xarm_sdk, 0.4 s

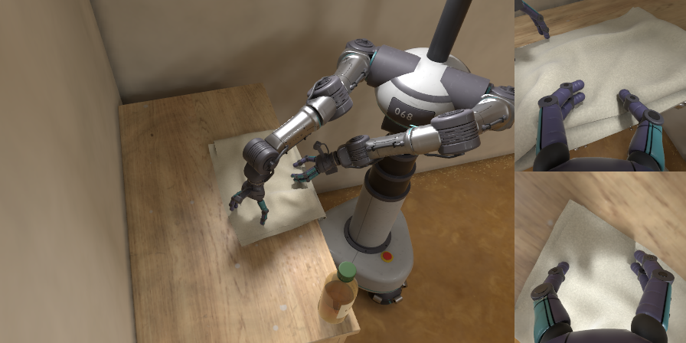R 518 -232 903, 29 -2 -96, -1 -100 2, 69, tips 0 -40 96, 8 41 97, -8 39 97. L 343 -194 902, 45 -76 -48, -89 -42 -18, 37, tips 0 26 96, 8 -22 97, -8 -22 96. Camera 1003 78 1790, -54 -32 -78, -51 86 0
right.set_servo_cartesian([518.4, -232.3, 903.0, 178.6, -17.0, 0.1])
right.set_gripper_position(702)
right.move_thumb(0.0, -40.4, 96.2)
right.move_index(7.6, 40.6, 96.6)
right.move_middle(-7.6, 38.7, 97.3)
left.set_servo_cartesian([343.4, -194.0, 901.8, -159.1, -59.4, -83.2])
left.set_gripper_position(376)
left.move_thumb(0.0, 26.2, 96.2)
left.move_index(7.6, -22.3, 96.8)
left.move_middle(-7.6, -21.5, 96.4)

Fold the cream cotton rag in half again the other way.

right.set_servo_cartesian([543.2, -235.4, 918.3, 175.1, -26.1, 3.5])
right.set_gripper_position(719)
right.move_thumb(0.0, -41.3, 96.2)
right.move_index(7.6, 41.0, 97.0)
right.move_middle(-7.6, 40.1, 97.2)
left.set_servo_cartesian([358.0, -183.5, 914.2, -162.0, -60.0, -78.3])
left.set_gripper_position(702)
left.move_thumb(0.0, 41.2, 96.0)
left.move_index(7.6, -40.4, 97.0)
left.move_middle(-7.6, -40.6, 96.6)
